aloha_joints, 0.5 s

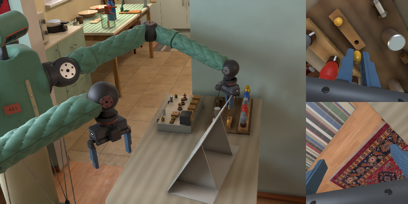R joints 89 17 -70 88 -92 110 -109, 796 67 330, 0 0 -100, 0 100 0, 110. L joints 23 101 -41 86 101 -73 64, 537 916 99, 0 0 -100, -97 25 0, 13. Torso joints 580. Base. Camera 1647 -378 972, -73 53 -44, 62 78 -8
[0.406, 1.757, -0.718, 1.499, 1.765, -1.278, 1.121, 0.12, 1.555, 0.301, -1.214, 1.543, -1.602, 1.917, -1.908, 1.00, 0.580, 0.000, 0.000, 0.000]

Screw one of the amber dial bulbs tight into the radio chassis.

[0.410, 1.771, -0.720, 1.511, 1.777, -1.284, 1.132, 0.08, 1.555, 0.301, -1.214, 1.544, -1.602, 1.917, -1.908, 1.00, 0.580, 0.000, 0.000, 0.000]
